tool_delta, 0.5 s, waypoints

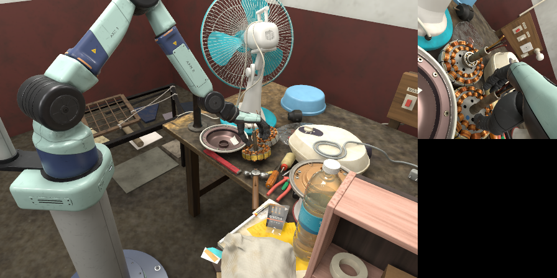R 167 624 906, 34 92 -18, 86 -23 45, 45, tips 15 17 124, 21 77 126, 4 76 125, -13 78 122, -27 79 109. Camera 703, 0 57 82, 100 1 0

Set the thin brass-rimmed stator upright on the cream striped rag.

R500499501500500500489t500505500i500493500m500495500r500494500l500496500
